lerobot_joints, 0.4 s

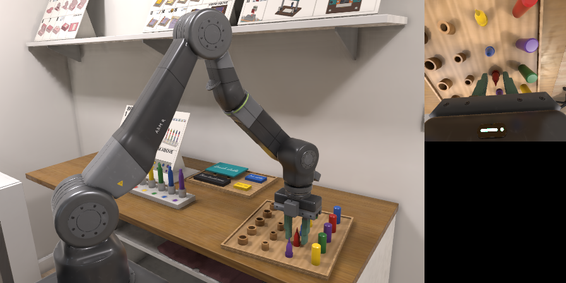R joints 24 47 88 0 45 -24, 492 -261 33, 0 0 -100, 0 -100 0, 34. Torso joints 480. Base. Camera -267 -615 529, 74 61 -27, 63 -78 -4
{"j1.pos": 23.7, "j2.pos": 47.3, "j3.pos": 88.0, "j4.pos": 0.2, "j5.pos": 44.6, "j6.pos": -24.0, "grip.pos": 31, "t1.pos": 480.0, "forward.pos": 0.0, "left.pos": 0.0, "turn_left.pos": 0.0}

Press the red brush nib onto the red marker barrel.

{"j1.pos": 23.7, "j2.pos": 47.5, "j3.pos": 87.9, "j4.pos": 0.2, "j5.pos": 44.6, "j6.pos": -24.1, "grip.pos": 0, "t1.pos": 480.0, "forward.pos": 0.0, "left.pos": 0.0, "turn_left.pos": 0.0}
